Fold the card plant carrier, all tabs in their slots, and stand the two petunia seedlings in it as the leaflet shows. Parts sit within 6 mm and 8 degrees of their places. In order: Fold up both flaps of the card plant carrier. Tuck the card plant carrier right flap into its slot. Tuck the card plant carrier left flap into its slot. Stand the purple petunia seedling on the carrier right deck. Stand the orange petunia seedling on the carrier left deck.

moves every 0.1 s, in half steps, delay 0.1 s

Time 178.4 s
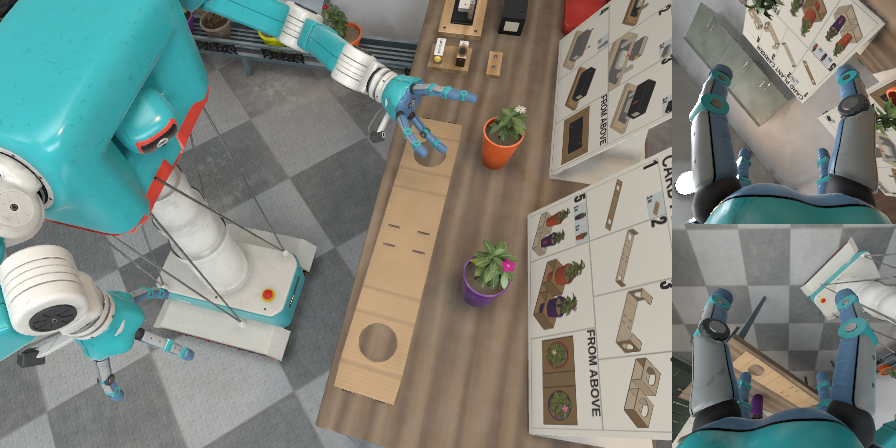C562 R417658292500600500526500597126t500427623i572500623m500572623r428500623e353615260 L535666389578507437491600500126t500573623i573500623m500427623r427500623e461686481

L516584605471454566500e472524528
L505576599472456557500e473520525
L497568589476460550500e474516522
L491560580480462544500e477514519
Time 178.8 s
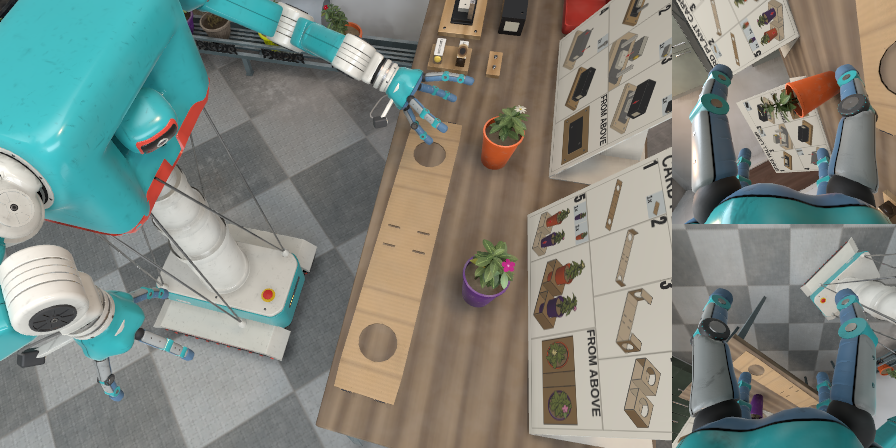C562 R417658292500600500526500597126t500427623i572500623m500572623r428500623e353615260 L539686412584536460451582470126t500573623i573500623m500427623r427500623e455691488

L488548566484466536500e482512515
L487540556487470528500
L487530545489476521500e487508511
L488520532493484515500
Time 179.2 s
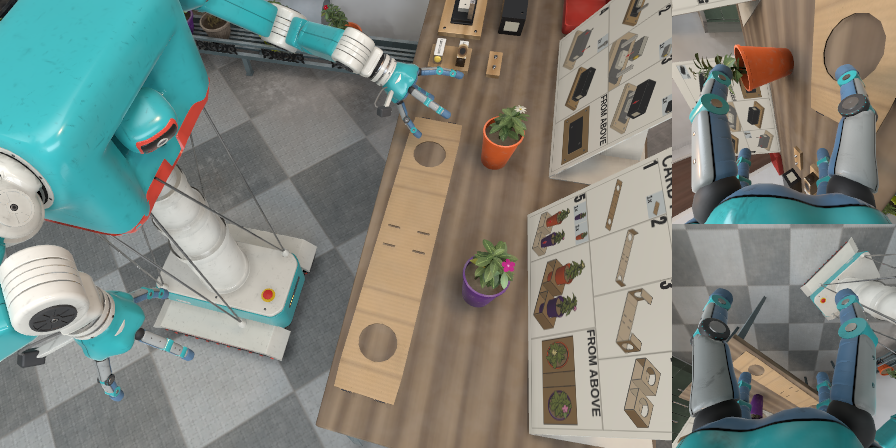C562 R417658292500600500526500597126t500427623i572500623m500572623r428500623e353615260 L536697426581553475442563448126t500573623i573500623m500427623r427500623e450694491

L492510520495490510500
hold
L499498503
hold
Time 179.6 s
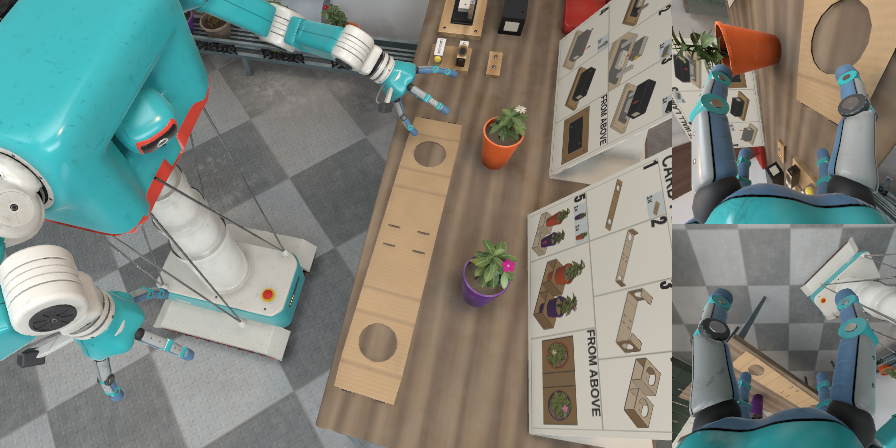C562 R417658292500600500526500597126t500427623i572500623m500572623r428500623e353615260 L535700430579557478442558442126t500573623i573500623m500427623r427500623e449695493

hold
hold
hold
L498496501
